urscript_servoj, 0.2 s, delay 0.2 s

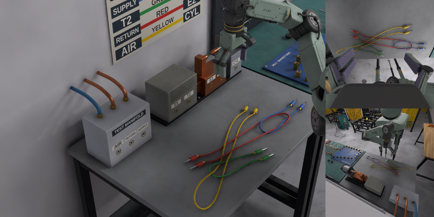R joints 42 120 -53 100 -50 115 -102, 562 120 1122, 0 0 -100, 0 -100 0, 120. Torso joints 578. Base. Camera -300 1318 2048, 57 -56 -60, -72 -69 -4
servoj([0.7408, 2.0937, -0.9210, 1.7517, -0.8665, 2.0108, -1.7874])
rq_move(0)
set_torso([0.578])
set_base([0.000, 0.000, 0.0000])

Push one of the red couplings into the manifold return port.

servoj([0.7419, 2.0954, -0.9179, 1.7539, -0.8651, 2.0100, -1.7846])
set_base([0.035, -0.018, 0.0407])
